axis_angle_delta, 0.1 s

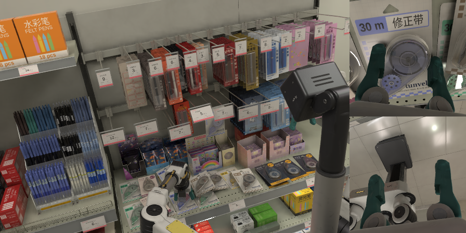R 418 -292 355, 0 0 -100, 0 -100 0, 72. L 602 160 16, 23 -7 -97, -31 -95 0, 58. Camera -460 372 963, 88 -18 -45, -27 -95 -13

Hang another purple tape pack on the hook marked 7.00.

right position: 0.0 0.0 0.0; rotation: -0.30 -0.94 -0.13 0.1
left position: 0.0 0.0 0.4; rotation: -0.37 -0.91 0.15 0.2; gripper: 4.0
